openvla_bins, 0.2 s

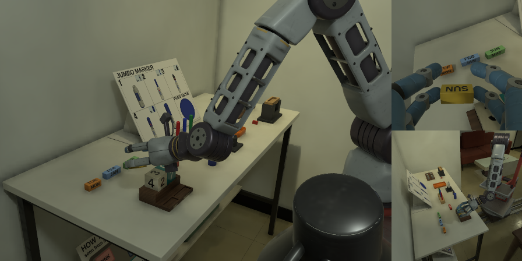R -152 67 892, -73 17 67, 67 -4 74, 36, tips 19 -26 146, 18 26 147, -18 28 147, -18 -29 147. Base. Camera 536, 5 -93 -37

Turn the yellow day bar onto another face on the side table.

117 138 119 146 147 137 72 128 128 128 128 128 128 128 127 128 128 129 128 128 128 128
